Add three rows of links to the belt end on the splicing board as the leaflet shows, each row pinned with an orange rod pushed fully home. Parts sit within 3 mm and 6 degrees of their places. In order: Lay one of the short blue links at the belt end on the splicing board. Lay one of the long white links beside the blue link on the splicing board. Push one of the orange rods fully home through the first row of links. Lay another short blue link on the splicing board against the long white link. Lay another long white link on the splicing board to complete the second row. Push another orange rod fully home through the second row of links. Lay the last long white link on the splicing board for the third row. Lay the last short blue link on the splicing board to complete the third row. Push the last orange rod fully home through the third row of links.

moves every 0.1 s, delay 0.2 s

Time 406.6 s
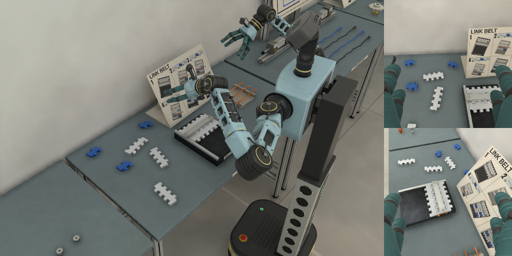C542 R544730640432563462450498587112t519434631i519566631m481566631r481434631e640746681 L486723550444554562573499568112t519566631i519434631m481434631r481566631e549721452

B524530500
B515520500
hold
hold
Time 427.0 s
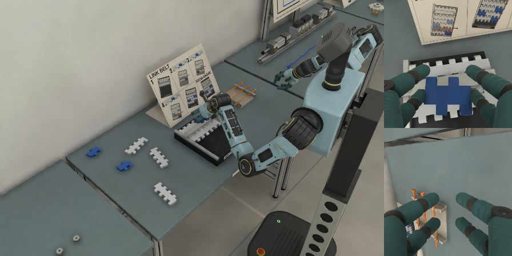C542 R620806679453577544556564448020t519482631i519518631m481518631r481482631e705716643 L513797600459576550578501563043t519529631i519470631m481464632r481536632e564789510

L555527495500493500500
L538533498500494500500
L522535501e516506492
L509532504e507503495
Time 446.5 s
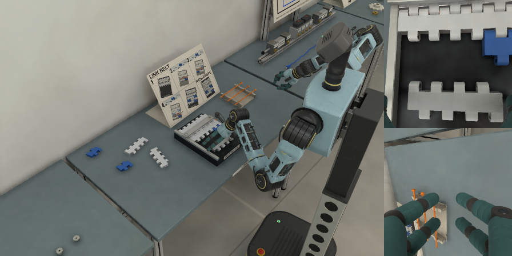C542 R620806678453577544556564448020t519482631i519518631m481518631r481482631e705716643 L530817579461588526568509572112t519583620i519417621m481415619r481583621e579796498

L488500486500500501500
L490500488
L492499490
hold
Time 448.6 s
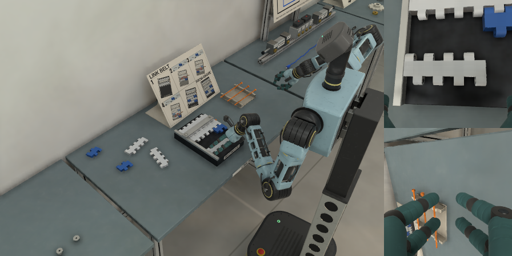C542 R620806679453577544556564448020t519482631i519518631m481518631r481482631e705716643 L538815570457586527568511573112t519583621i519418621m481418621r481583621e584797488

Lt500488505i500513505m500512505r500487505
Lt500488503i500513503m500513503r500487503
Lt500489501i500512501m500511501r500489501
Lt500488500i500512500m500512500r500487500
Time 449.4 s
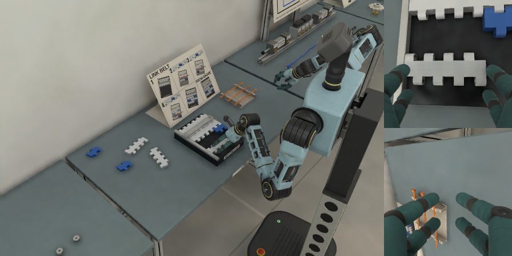C542 R620806679453577544556564448020t519482631i519518631m481518631r481482631e705716643 L538815570457586527568511573090t519553631i519447631m481446631r481553631e584797488

Lt500486500i500520500m500520500r500479500
Lt500502499i500497499m500498499r500503499
Li500495499m500495499r500506499
L500501499501500499500
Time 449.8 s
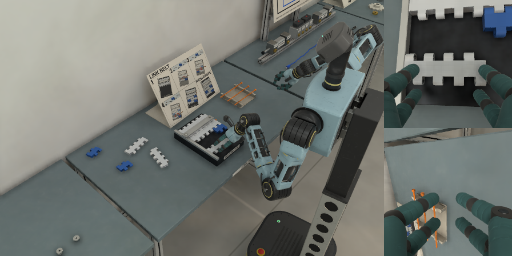C542 R620806679453577544556564448020t519482631i519518631m481518631r481482631e705716643 L538815570457586527568511573071t519545632i519458632m481457632r481542632e584797488

L500502499502500498500
L500503499503500497500
L500503498504500497500
L500504498504500496500
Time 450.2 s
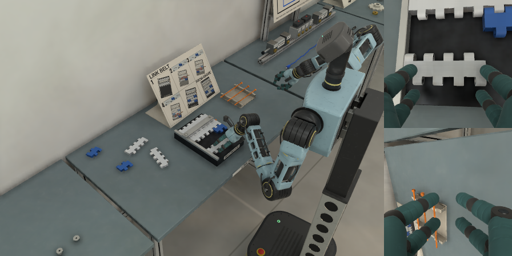C542 R620806679453577544556564448020t519482631i519518631m481518631r481482631e705716643 L538815570458586528568510573077t519547631i519454631m481454631r481547631e584797488

L500504498504500496500
L498504500504500497500
L496503503503500497500
L491501507
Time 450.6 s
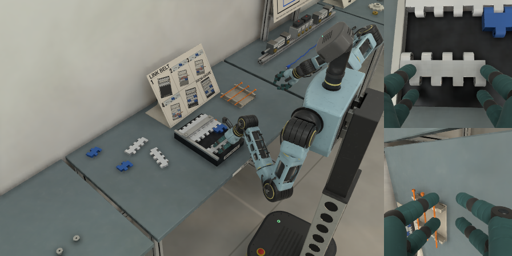C542 R620806679453577544556564448020t519482631i519518631m481518631r481482631e705716643 L538816570461587531568504573078t519547631i519453631m481453631r481547631e585797487

L487500510
L485500512501500500500
L483500513
L483499513
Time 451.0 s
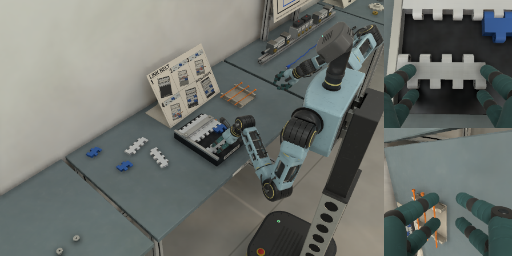C542 R620806679453577544556564448020t519482631i519518631m481518631r481482631e705716643 L536817572463587534568501573078t519547631i519453631m481453631r481547631e584797489

L483498513
L485499512
L488499511
L490499509
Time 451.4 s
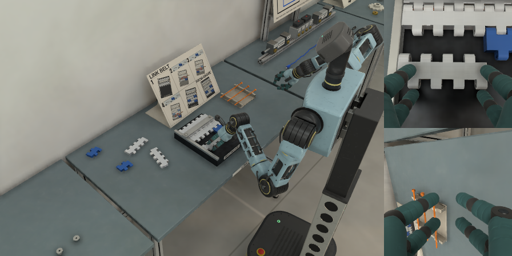C542 R620806679453577544556564448020t519482631i519518631m481518631r481482631e705716643 L531817577463587534568500573078t519547631i519453631m481453631r481547631e581797494

L491499508
L492499506e491498507
L493500505
hold
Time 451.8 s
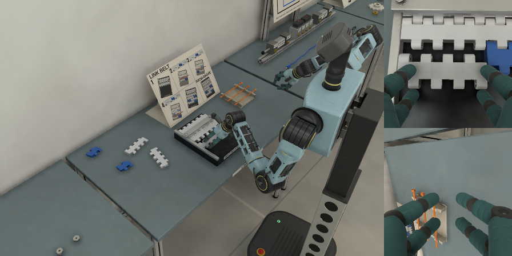C542 R620806679453577544556564448020t519482631i519518631m481518631r481482631e705716643 L527817581463587534568500573078t519547631i519453631m481453631r481547631e579796497

hold
hold
hold
L498500501
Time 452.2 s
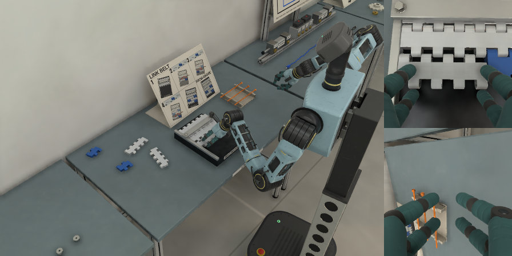C542 R620806679453577544556564448020t519482631i519518631m481518631r481482631e705716643 L525817582463587534568500573078t519547631i519453631m481453631r481547631e577796499

L496500502
L495499503
L495499503
hold
hold
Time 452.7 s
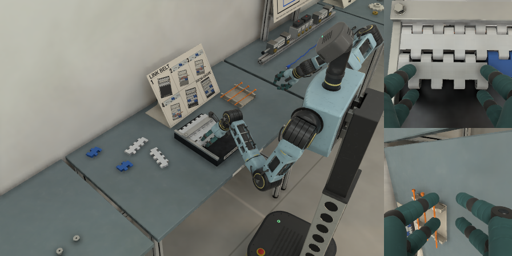C542 R620806679453577544556564448020t519482631i519518631m481518631r481482631e705716643 L524817583463587534568500573078t519547631i519453631m481453631r481547631e576795500

hold
hold
L503496498
L508493499499500501500
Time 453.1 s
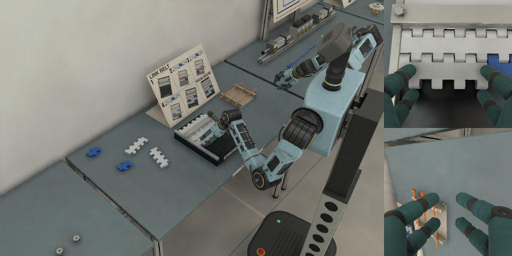C542 R620806679453577544556564448020t519482631i519518631m481518631r481482631e705716643 L523817583463587534568500573078t519547631i519453631m481453631r481547631e576795500

L516492507497500503500
L524493518495500505500
L531493530493500507500
L535495538491500508500
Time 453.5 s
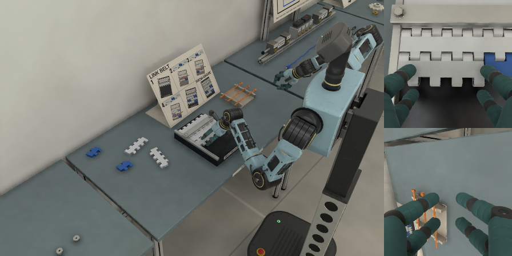C542 R620806679453577544556564448020t519482631i519518631m481518631r481482631e705716643 L525816584462587533568502573078t519547631i519453631m481453631r481548631e576795501

L532495538491500509500e503491539
L525497535492500508500
L509499529
L494501524
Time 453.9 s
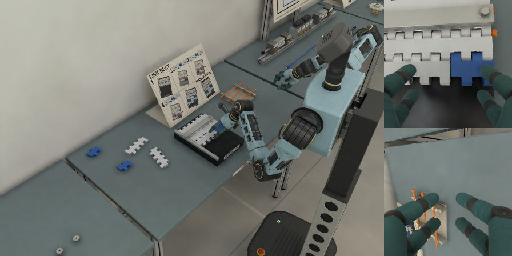C542 R620806679453577544556564448020t519482631i519518631m481518631r481482631e705716643 L535814594455586525567514573078t519547631i519453631m481453631r481548631e578794511

L486502517
L484502510
L487501502
L490500497
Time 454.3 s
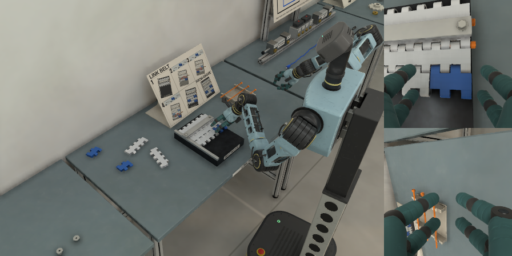C542 R620806679453577544556564448020t519482631i519518631m481518631r481482631e705716643 L535814603452585521567520572078t519547631i519453631m481453631r481548631e577791520

hold
hold
hold
L500500498
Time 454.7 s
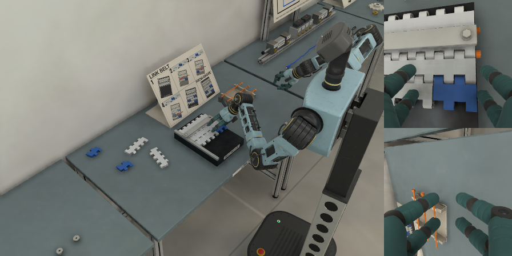C542 R620806679453577544556564448020t519482631i519518631m481518631r481482631e705716643 L532815604452585521567520572078t519547631i519453631m481453631r481548631e576790520

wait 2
R492500497499500499500 L503495500
R482502495498500498500 L505489501
R465505493497500497500 L505478499
R450507490496500495500 L502471495
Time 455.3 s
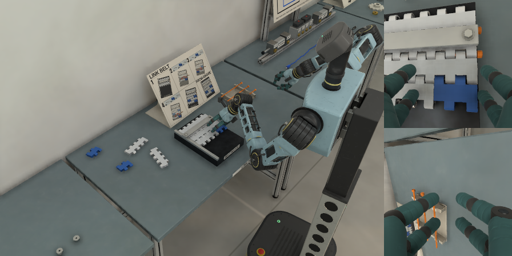C542 R620806679453577544556564448020t519482631i519518631m481518631r481482631e704717644 L532815604452585522567520572078t519547631i519453631m481453631r481548631e576790520

R440509488495500494500 L491471490501499501500e491496501
R436509486494500494500 L478477487502497501500e486496497
R440508487494501494500 L459484483504495501500
R447506488495500495500 L445489480506494501500
